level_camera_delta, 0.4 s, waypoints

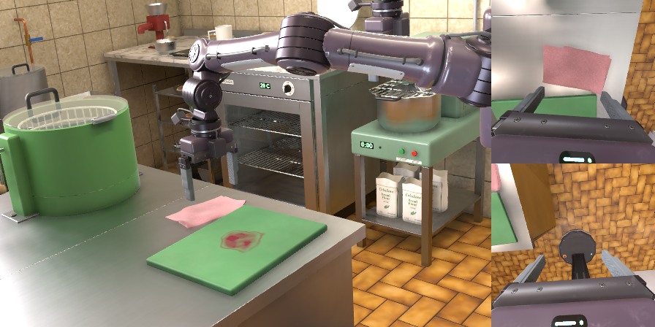R 293 291 1386, 0 100 0, 68 0 73, 110. L -116 491 1277, 0 100 -1, 75 1 66, 110. Camera 1443, -3 33 94, 100 9 0

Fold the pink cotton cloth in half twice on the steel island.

R500500500 L492545503500508500460
